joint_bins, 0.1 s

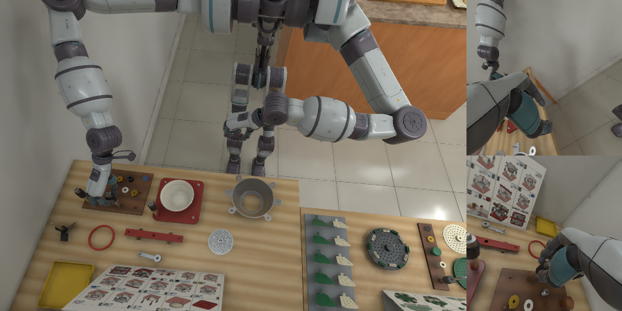R joints -48 112 27 104 46 -39 85, 656 -526 126, 0 2 -100, 93 -38 -1, 16, tips 21 41 153, 34 76 154, 9 79 154. L joints 75 38 -80 133 70 -60 0, 378 -80 197, -1 -3 -100, 3 100 -3, 23, tips 21 -28 153, 22 -88 154, 9 -54 93. Torso joints 545. Base. Camera 996 -63 1113, -50 -2 -87, -10 99 3

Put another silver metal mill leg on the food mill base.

130 128 128 129 129 127 127 2 128 128 128 128 128 128 128 128 128 128 128 128 128 128 128 128 50 128 128 128 128 128 128 128 128 128 128 128 128 128
